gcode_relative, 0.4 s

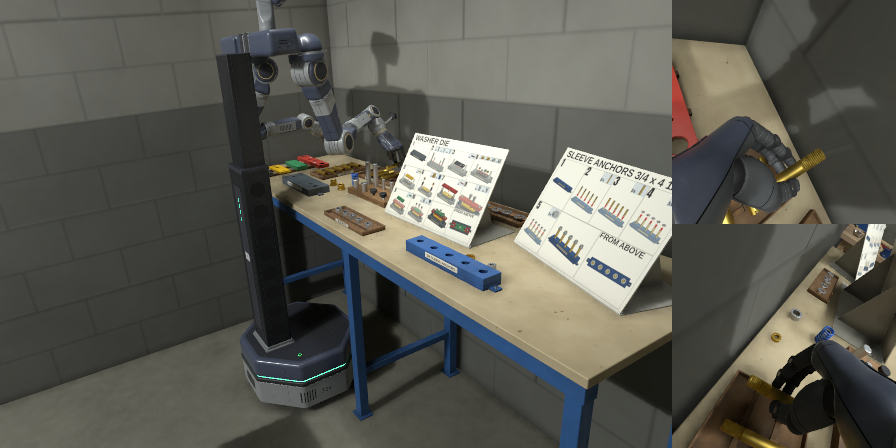R 512 -103 82, 20 6 -98, 9 -100 -4, 10, tips 15 33 124, 24 59 125, 6 59 125, -10 43 56, -22 42 51. L 460 241 142, 74 -53 -42, -37 -84 40, 10, tips 16 -31 125, 23 -56 126, 6 -55 126, -10 -43 56, -22 -42 51. Base. Camera -663 -1770 595, 42 83 -35, 87 -48 -8

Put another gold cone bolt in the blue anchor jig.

T1 G91 G1 X-4.1 Y-9.1 Z44.3 A6.9 B-10.6 C1.0 S0.0
T2 G91 G1 X0.0 Y0.0 Z0.0 A0.0 B0.0 C0.0 S0.0
